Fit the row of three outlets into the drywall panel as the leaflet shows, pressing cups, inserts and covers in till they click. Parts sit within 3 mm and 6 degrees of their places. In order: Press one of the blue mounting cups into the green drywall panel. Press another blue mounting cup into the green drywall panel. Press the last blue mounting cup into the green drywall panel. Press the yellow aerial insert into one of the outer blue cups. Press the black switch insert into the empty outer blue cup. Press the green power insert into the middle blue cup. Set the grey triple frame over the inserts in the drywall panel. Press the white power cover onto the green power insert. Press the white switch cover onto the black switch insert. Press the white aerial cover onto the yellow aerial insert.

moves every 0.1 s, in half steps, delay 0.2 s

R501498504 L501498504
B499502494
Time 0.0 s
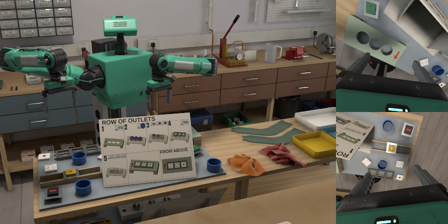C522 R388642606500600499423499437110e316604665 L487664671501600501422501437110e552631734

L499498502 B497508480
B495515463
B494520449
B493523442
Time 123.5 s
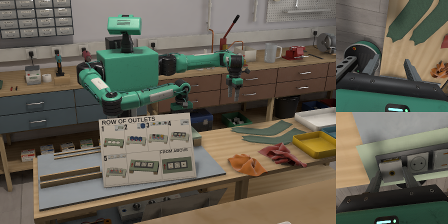C522 R516705695500600500406500467054e431657661 L591682742499600500534500406064e590646833

hold
R496498499
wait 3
R498500501
R498504499
R498508499
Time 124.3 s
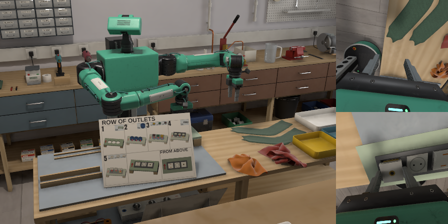C522 R516705695500600500406500467054e431657660 L591682742499600500534500406064e590646833

R498510499
R498510501
R498510501
R498508501
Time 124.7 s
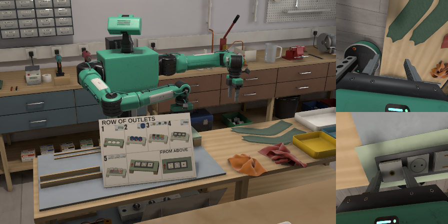C522 R516707695500600500406500467054e431658660 L591682742499600500534500406064e590646833

R496506501
R496504501
R498504501
hold
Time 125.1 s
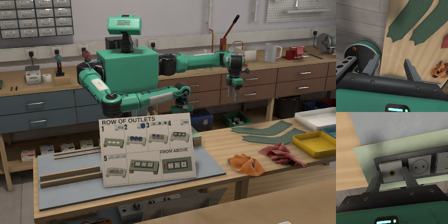C522 R516709695500600500406500467054e431659660 L591682742499600500534500406064e590646833

hold
hold
R498504501
R498508501
R498510501
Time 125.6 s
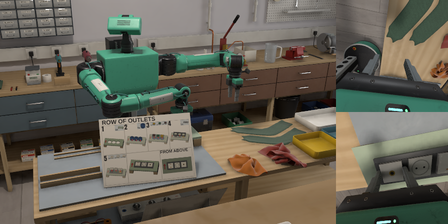C522 R516709695500600500406500467054e431660661 L591682742499600500534500406064e590646833

R498512501
R498506501
R498500501
hold
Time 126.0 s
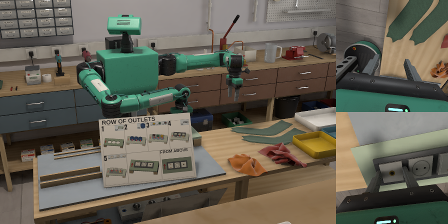C522 R516710695500600500406500467054e431660661 L590682742499600500534500406064e590646833

hold
hold
R498500501500498500514
R498500501500498500509
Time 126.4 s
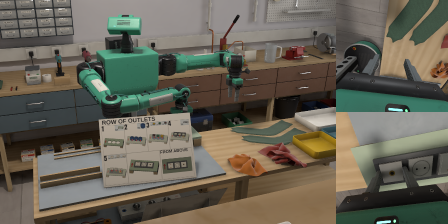C522 R516710695500600500406500467054e431660661 L590682742499600500534500406064e590646833

hold
hold
R498488501
R498472501
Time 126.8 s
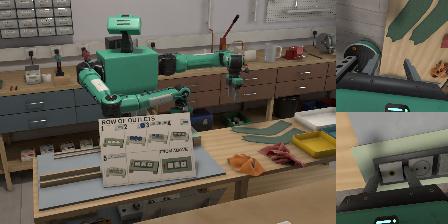C522 R516711695500600500406500466063e431661661 L591682742499600500534500406064e590646833

R491450502
R479430500
R459420498
R434420497e456454474
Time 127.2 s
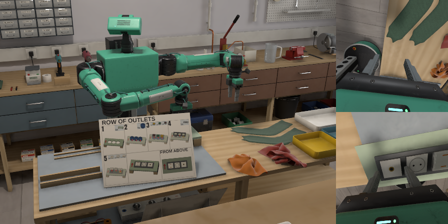C522 R514701695500600500406500466063e430656660 L591682742499600500534500406064e590646833

R414432495e437436466
R403446496e426444469 Le501498498
R407460497e428470474
R420470497e437476481
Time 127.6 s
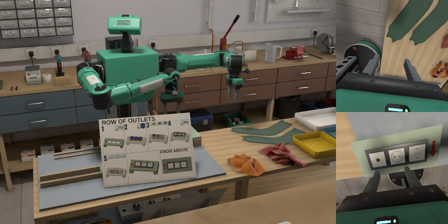C522 R498686694501600500406501466063e417644653 L590682742499600500534500406064e590645833

R440478499e448470486
R458486500499502502500e466466494
R473490500e482474499
hold
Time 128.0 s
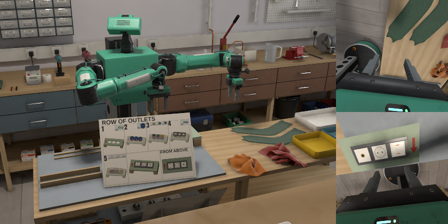C522 R485681694501600500406501466063e405638650 L590682742499600500534500406064e590646833

hold
hold
hold
hold
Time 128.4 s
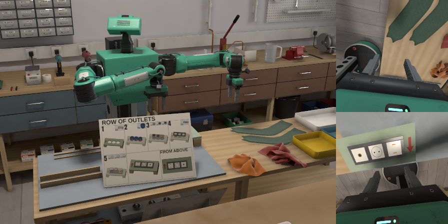C522 R484680694500600500406500467063e404637650 L591682742499600500534500406064e590646833

hold
hold
hold
hold
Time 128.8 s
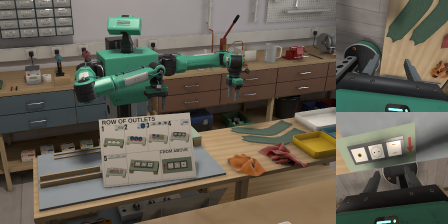C522 R484680694500600500406500467063e404637650 L591682742499600500534500406064e590646833

hold
hold
hold
hold
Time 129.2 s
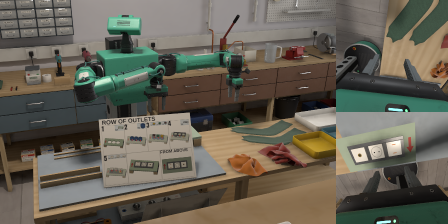C522 R484680694500600500406500467063e404637650 L591682742499600500534500406064e590646833

done
